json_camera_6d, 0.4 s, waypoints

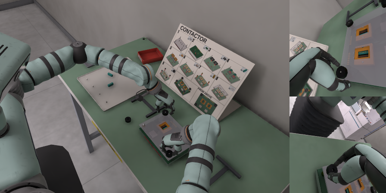R 90 204 819, -2 70 72, -95 -24 21, 10, tips 12 23 104, 13 53 104, 6 37 54. L 88 66 970, 1 71 71, -97 -16 17, 27, tips 13 -12 105, 12 -66 106, 6 -36 62. Base. Camera 1647, 0 -71 -70
{"right": {"position": [0.090, 0.204, 0.819], "rotation": [-0.315, 0.677, -0.664, -0.949, -0.239, 0.206], "gripper": 0.010, "thumb": [0.012, 0.023, 0.104], "index": [0.013, 0.053, 0.104], "middle": [0.006, 0.037, 0.054]}, "left": {"position": [0.088, 0.066, 0.970], "rotation": [-0.237, 0.687, -0.687, -0.972, -0.164, 0.171], "gripper": 0.027, "thumb": [0.013, -0.012, 0.105], "index": [0.012, -0.066, 0.106], "middle": [0.006, -0.036, 0.062]}, "base": [0.000, 0.000, 0.000]}

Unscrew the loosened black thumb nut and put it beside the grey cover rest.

{"right": {"position": [0.089, 0.205, 0.820], "rotation": [-0.315, 0.675, -0.667, -0.949, -0.237, 0.209], "gripper": 0.000, "thumb": [0.014, 0.032, 0.102], "index": [0.014, 0.045, 0.103], "middle": [0.006, 0.037, 0.055]}, "left": {"position": [0.089, 0.067, 0.970], "rotation": [-0.233, 0.685, -0.690, -0.973, -0.160, 0.168], "gripper": 0.028, "thumb": [0.013, -0.012, 0.105], "index": [0.012, -0.066, 0.106], "middle": [0.006, -0.036, 0.062]}, "base": [0.000, -0.001, 0.000]}
